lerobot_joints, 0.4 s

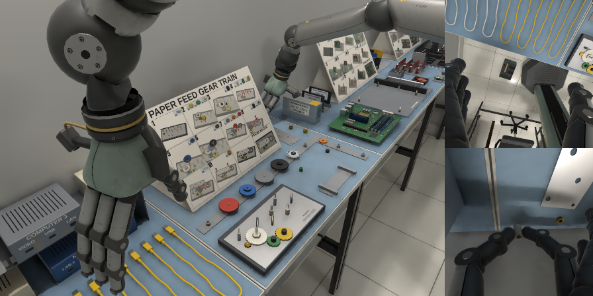R joints 91 51 -120 51 -49 20 16, 670 -541 843, 29 6 -96, 9 99 9, 7, tips 0 -14 145, 23 86 141, 0 11 146, -23 86 141. L joints -18 145 18 113 -55 41 -125, 474 340 1121, 0 0 -100, 0 -100 0, 126, tips 0 76 145, 23 -74 147, 0 -74 147, -23 -74 147. Torso joints 731. Base. Camera 233 533 1426, 44 -71 -55, -87 -49 -5
{"right_j1.pos": 90.8, "right_j2.pos": 50.5, "right_j3.pos": -120.0, "right_j4.pos": 51.0, "right_j5.pos": -48.5, "right_j6.pos": 19.5, "right_j7.pos": 16.0, "right_grip.pos": 5, "right_thumb_x.pos": 0.0, "right_thumb_y.pos": -13.6, "right_thumb_z.pos": 144.5, "right_index_x.pos": 23.0, "right_index_y.pos": 86.0, "right_index_z.pos": 140.7, "right_middle_x.pos": 0.0, "right_middle_y.pos": 10.9, "right_middle_z.pos": 146.1, "right_ring_x.pos": -23.0, "right_ring_y.pos": 86.3, "right_ring_z.pos": 141.1, "left_j1.pos": -18.4, "left_j2.pos": 144.9, "left_j3.pos": 18.3, "left_j4.pos": 113.2, "left_j5.pos": -55.4, "left_j6.pos": 41.5, "left_j7.pos": -124.7, "left_grip.pos": 100, "left_thumb_x.pos": 0.0, "left_thumb_y.pos": 75.7, "left_thumb_z.pos": 144.9, "left_index_x.pos": 23.0, "left_index_y.pos": -74.1, "left_index_z.pos": 146.5, "left_middle_x.pos": 0.0, "left_middle_y.pos": -74.1, "left_middle_z.pos": 146.5, "left_ring_x.pos": -23.0, "left_ring_y.pos": -74.1, "left_ring_z.pos": 146.5, "t1.pos": 731.2, "forward.pos": 0.0, "left.pos": 0.0, "turn_left.pos": 0.0}

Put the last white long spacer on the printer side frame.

{"right_j1.pos": 91.3, "right_j2.pos": 50.8, "right_j3.pos": -119.9, "right_j4.pos": 51.6, "right_j5.pos": -49.0, "right_j6.pos": 19.3, "right_j7.pos": 16.0, "right_grip.pos": 0, "right_thumb_x.pos": 0.0, "right_thumb_y.pos": -9.9, "right_thumb_z.pos": 143.1, "right_index_x.pos": 23.0, "right_index_y.pos": 86.1, "right_index_z.pos": 140.6, "right_middle_x.pos": 0.0, "right_middle_y.pos": 5.0, "right_middle_z.pos": 143.9, "right_ring_x.pos": -23.0, "right_ring_y.pos": 86.1, "right_ring_z.pos": 141.2, "left_j1.pos": -18.4, "left_j2.pos": 144.9, "left_j3.pos": 18.3, "left_j4.pos": 113.2, "left_j5.pos": -55.4, "left_j6.pos": 41.5, "left_j7.pos": -124.7, "left_grip.pos": 100, "left_thumb_x.pos": 0.0, "left_thumb_y.pos": 75.7, "left_thumb_z.pos": 144.9, "left_index_x.pos": 23.0, "left_index_y.pos": -74.1, "left_index_z.pos": 146.5, "left_middle_x.pos": 0.0, "left_middle_y.pos": -74.1, "left_middle_z.pos": 146.5, "left_ring_x.pos": -23.0, "left_ring_y.pos": -74.1, "left_ring_z.pos": 146.5, "t1.pos": 731.2, "forward.pos": 0.0, "left.pos": -0.1, "turn_left.pos": 0.0}
